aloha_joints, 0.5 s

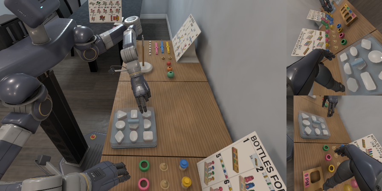R joints 84 79 -62 93 110 -94 -47, 400 -360 212, 0 0 -100, 50 86 0, 96, tips 15 -12 123, 21 106 124, 4 106 125, -13 107 122, -28 104 102. L joints 43 101 -87 117 83 -52 12, 418 37 176, 18 7 -98, -43 90 -2, 90, tips 15 6 124, 24 -100 126, 6 -99 125, -10 -40 66, -21 -39 59. Torso joints 479. Camera 564 -514 759, -17 71 -68, 97 22 -2
[0.757, 1.770, -1.513, 2.050, 1.450, -0.909, 0.217, 0.94, 0.015, 0.006, 0.124, 0.024, -0.100, 0.126, 0.006, -0.099, 0.125, -0.010, -0.040, 0.066, -0.021, -0.039, 0.059, 1.468, 1.387, -1.081, 1.631, 1.913, -1.646, -0.821, 1.00, 0.015, -0.012, 0.123, 0.021, 0.106, 0.124, 0.004, 0.106, 0.125, -0.013, 0.107, 0.122, -0.028, 0.104, 0.102, 0.479]

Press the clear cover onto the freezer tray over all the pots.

[0.803, 1.728, -1.411, 1.967, 1.545, -1.028, 0.147, 0.94, 0.015, 0.006, 0.124, 0.024, -0.099, 0.126, 0.006, -0.099, 0.125, -0.010, -0.040, 0.066, -0.021, -0.039, 0.059, 1.471, 1.380, -1.087, 1.634, 1.907, -1.643, -0.825, 1.00, 0.015, -0.012, 0.123, 0.021, 0.106, 0.124, 0.004, 0.106, 0.125, -0.013, 0.107, 0.122, -0.028, 0.104, 0.102, 0.483]
